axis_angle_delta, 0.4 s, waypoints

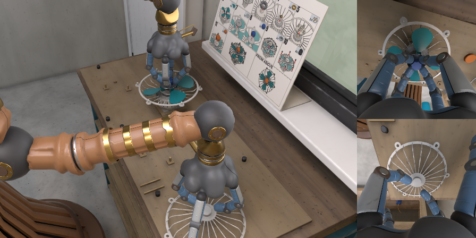R 520 -436 76, 0 0 -100, 71 -70 0, 39, tips 0 -29 163, 146 0 158, 0 29 163, -143 0 160. L 631 38 132, 0 0 -100, 85 -53 0, 29, tips 0 24 178, 24 1 178, -1 -24 178, -24 1 178. Base. Camera 230 -881 819, 33 68 -65, 90 -43 0

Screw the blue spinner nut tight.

right position: 0.0 0.0 0.0; gripper: 3.9; thumb: 0.0 0.0 0.0; index: 0.1 0.0 0.0; middle: 0.0 0.0 0.0; ring: -0.3 0.0 -0.3
left position: -0.1 0.1 0.1; rotation: 0.00 0.01 -1.00 47.2; gripper: 1.4; thumb: 0.0 -0.8 -0.4; index: -1.2 0.0 -0.6; middle: 0.0 1.2 -0.6; ring: 1.3 -0.2 -0.6
base: 0.0 0.0 0.0
